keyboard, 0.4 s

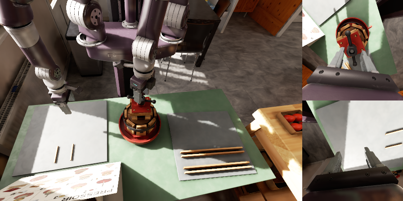R -353 630 421, 0 100 0, 10 0 -100, 70. L 2 480 388, -1 100 0, 53 0 85, 50. Base. Camera 760, 7 80 60, 100 -9 0

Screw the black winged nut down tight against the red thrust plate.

L> a1 f23 s2 i1 e1
